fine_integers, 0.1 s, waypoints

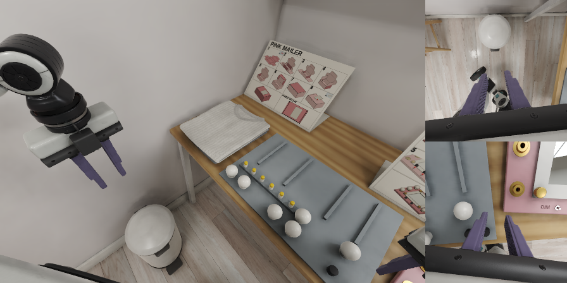R 293 -361 80, 1 -1 -100, -78 -62 0, 36. L 319 303 224, 0 0 -100, 86 -51 0, 36. Base. Camera 148 19 585, 67 16 -73, 23 -97 0
29288,-36051,8013,28250,-13679,125,3612,31938,30257,22380,-27252,-15624,-2,3553,0,0,0

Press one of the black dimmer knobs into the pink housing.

29039,-34185,7998,28889,-12479,14,3612,31938,30262,22376,-27358,-15460,-23,3553,-1,-1,1
